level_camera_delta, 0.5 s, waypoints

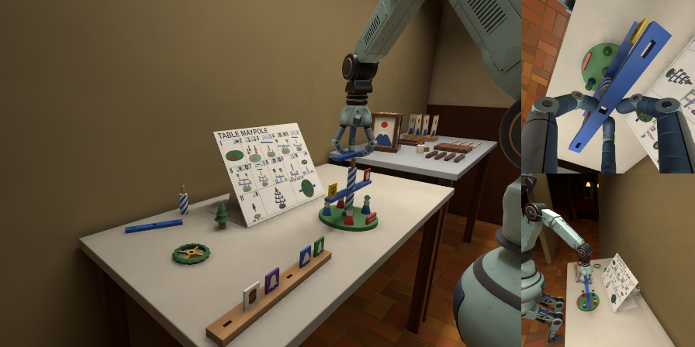R 278 189 919, 2 100 1, -73 1 68, 25, tips 0 -23 133, 16 11 131, -16 11 132. Base. Camera 393, 1 26 96, 100 -2 0

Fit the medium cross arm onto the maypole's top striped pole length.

R499509500502498500486t500505498i498497498m501496499 B501500500
